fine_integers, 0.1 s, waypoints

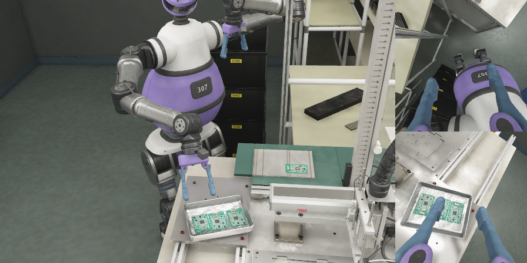R 755 -448 115, 54 -25 -81, -42 -91 0, 67. L 297 81 280, 0 0 -100, 0 -100 0, 100. Camera 1568 -983 967, -70 47 -54, 59 81 -6
75501,-44781,11497,27960,-6176,9177,6664,29742,8130,28004,31399,16,-7,10000

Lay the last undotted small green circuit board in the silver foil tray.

73901,-44023,14384,27910,-6270,9057,10000,29750,8117,28004,31405,15,3,10000
